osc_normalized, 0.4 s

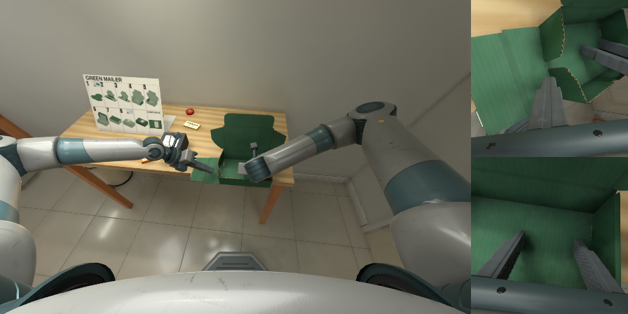R 543 -81 839, 54 -5 -84, -8 -100 0, 79. L 525 117 864, 12 -68 -73, -21 -73 65, 0. Base. Head 0 52. Camera 128 1 1473, 61 0 -79, 0 -100 0

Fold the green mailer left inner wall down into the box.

[0.000, 0.002, 0.001, 0.000, 0.000, 0.000, -0.24, -0.045, 0.485, -0.009, 0.017, 0.164, 0.006, 1.00, 0.000, 0.000, 0.000, 0.000, 0.000]
